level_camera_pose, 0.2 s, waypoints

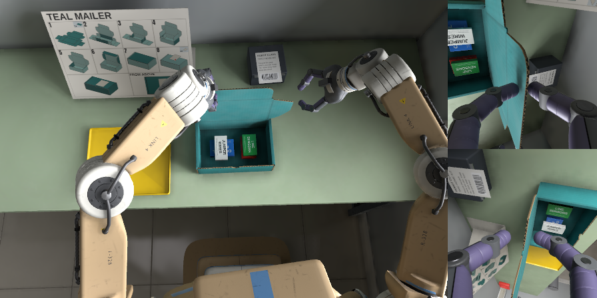R 210 871 424, -48 86 17, 4 21 -98, 25, tips 0 -21 146, 0 21 147. L -30 831 414, 21 89 41, -14 -38 91, 9, tips 0 14 145, 0 -11 144. Base. Camera 1930, 0 96 30, 100 0 0
R552718356452586517504521402025t500500500i500500500 L493708354521589541486462591009t500500500i500500500 B500500500

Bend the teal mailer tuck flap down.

R552718356452586517503521402026 L493709354521589540486462591000t500497500i500503500
